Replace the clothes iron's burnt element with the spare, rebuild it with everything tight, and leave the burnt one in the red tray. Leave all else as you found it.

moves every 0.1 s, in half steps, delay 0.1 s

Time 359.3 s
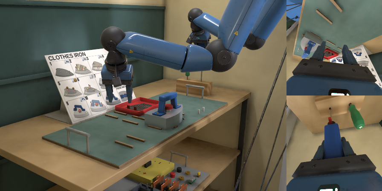C515 R582552667531584545418500557046e621525590 L480571502505591542401500511055e557529476

R498522500
R500526500500500500500
R502528498
R502528498
R500530496
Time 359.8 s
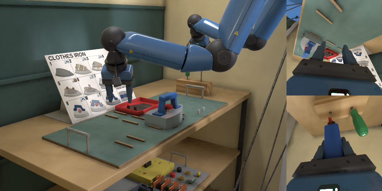C515 R582559667532583545418500557046e622526589 L480571502505591542401500511055e557529476

R500528498
R498526498
R498520498
R498510498
R500502498
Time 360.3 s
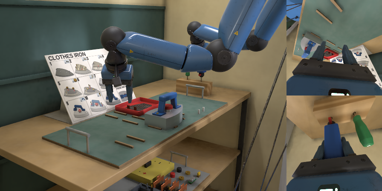C515 R582567667532583546418500557046e623526588 L480571502505591542401500511055e557529476

hold
hold
R498498498498500500522
hold
hold
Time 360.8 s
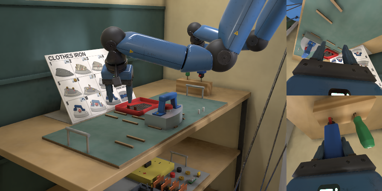C515 R582567667532583545418500557047e623526588 L480571502505591542401500511055e557529476

hold
hold
R502500500
R502498498
R495486491
R488470485
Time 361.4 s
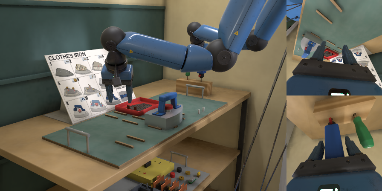C515 R582566667532584545418501557068e623526588 L480571502505591542401500511055e557529476

R481448474
R476434465
R472428463502500500500
R470430464
R475446475502500502500
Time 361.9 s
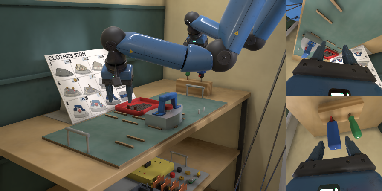C515 R575550658531583546418500557068e618525587 L480571502505591542401500511055e557529476

R483464488
R492484495
R498494500500500500500
hold
hold
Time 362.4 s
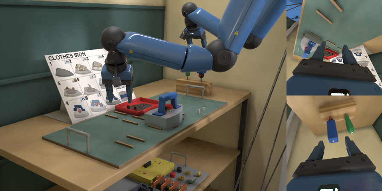C515 R572544656530583546418498557068e616524587 L480571502505591542401500511055e557529476

hold
hold
hold
hold
hold
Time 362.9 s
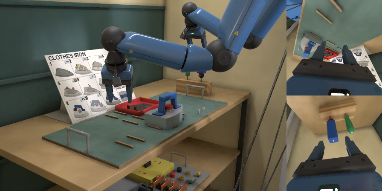C515 R572544656530583546418498557068e616524587 L480571502505591542401500511055e557529476

hold
hold
hold
hold
hold
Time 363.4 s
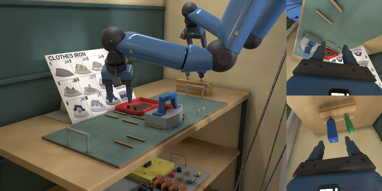C515 R572544656530583546418498557068e616524587 L480571502505591542401500511055e557529476

done
